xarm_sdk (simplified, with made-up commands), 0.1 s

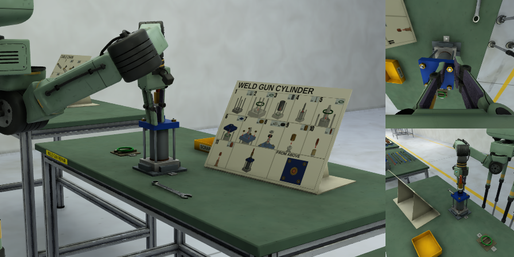R 631 23 173, 11 10 -99, -99 -3 -11, 19. Base. Camera -196 -1355 408, 56 81 -17, 82 -57 0
arm.set_servo_cartesian([631.4, 23.1, 172.6, -173.5, 5.6, -87.6])
arm.set_gripper_position(134)
base.move(0.0, 0.0, 0.0)

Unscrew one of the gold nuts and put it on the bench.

arm.set_servo_cartesian([630.5, 23.7, 172.6, -175.5, 7.2, -104.3])
base.move(-0.1, 0.0, 0.0)
